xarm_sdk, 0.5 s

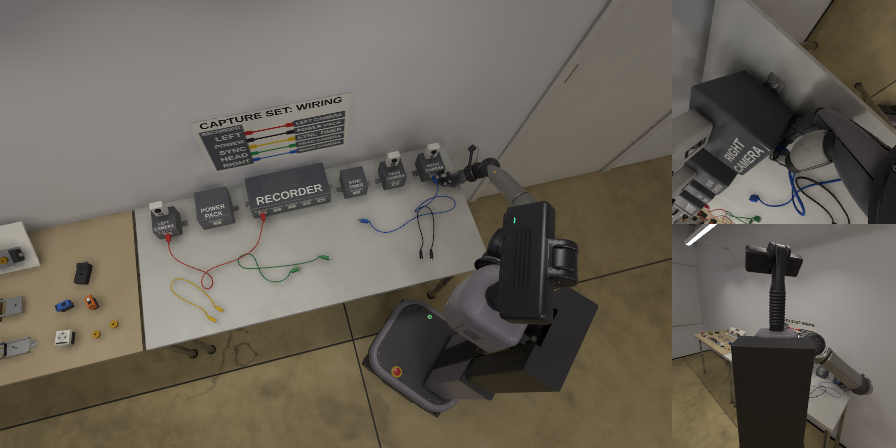R 363 -477 40, 82 57 -8, -5 -6 -100, 6, tips 10 31 104, 18 49 105, 5 49 105, -8 36 47. Base. Camera 251 407 1514, 20 -32 -93, -82 -57 1
arm.set_servo_cartesian([362.6, -477.4, 40.3, -94.7, -1.2, -55.3])
arm.set_gripper_position(61)
arm.move_thumb(9.8, 30.8, 103.8)
arm.move_index(18.3, 49.0, 105.3)
arm.move_middle(5.5, 49.3, 104.9)
arm.move_ring(-8.5, 36.5, 47.1)
base.move(0.0, 0.0, 0.0)

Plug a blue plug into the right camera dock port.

arm.set_servo_cartesian([362.5, -475.9, 39.6, -94.4, -1.8, -56.0])
arm.set_gripper_position(0)
arm.move_thumb(17.0, 61.7, 87.8)
arm.move_index(16.9, 33.3, 98.5)
arm.move_middle(3.8, 34.5, 97.1)
arm.move_ring(-8.4, 36.5, 47.1)
base.move(0.2, -0.2, 0.0)
